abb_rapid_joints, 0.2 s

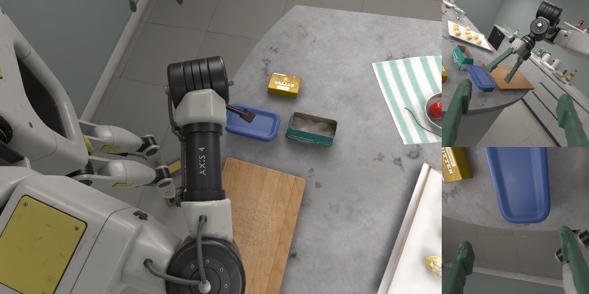R joints 84 50 -71 123 -80 -11 24, 452 -207 143, 18 32 -93, -67 -65 -36, 124. L joints 44 50 -32 115 -48 30 -104, 433 108 277, 0 -99 -12, -92 -4 38, 124. Torso joints 572. Camera 382 -550 786, 2 34 -94, 88 -45 -15
T_ROB_R: MoveAbsJ [84.2,49.5,-70.5,123.3,-79.5,-10.6,24.2], vmax, fine, tool0;
T_ROB_R: g_MoveTo 124.0;
T_ROB_L: MoveAbsJ [43.8,50.0,-31.7,114.7,-48.3,29.9,-104.3], vmax, fine, tool0;
T_ROB_L: g_MoveTo 124.0;
Set_torso [571.9];

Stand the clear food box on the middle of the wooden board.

T_ROB_R: MoveAbsJ [92.4,42.0,-82.6,121.2,-83.4,-12.9,32.6], vmax, fine, tool0;
T_ROB_L: MoveAbsJ [43.9,50.1,-31.5,114.9,-48.2,29.8,-104.1], vmax, fine, tool0;
